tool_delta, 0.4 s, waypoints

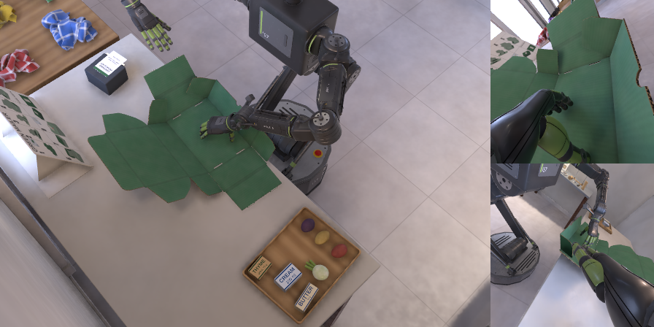R -332 1535 1447, 6 100 3, 69 -2 -72, 30, tips 55 104 74, 27 145 95, 4 154 102, -18 145 97, -39 121 88. L -79 1705 1108, -3 100 1, 94 3 -35, 89, tips 15 5 124, 21 -98 125, 4 -99 125, -13 -99 121, -28 -98 106. Base. Camera 2506, 1 87 50, 100 -1 0

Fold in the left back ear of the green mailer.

R502500476500500500499t499500500i500500501m500500500r500499500l499502496 L509540499500500500499t500500500i500500500m500500500r500500500l500498500
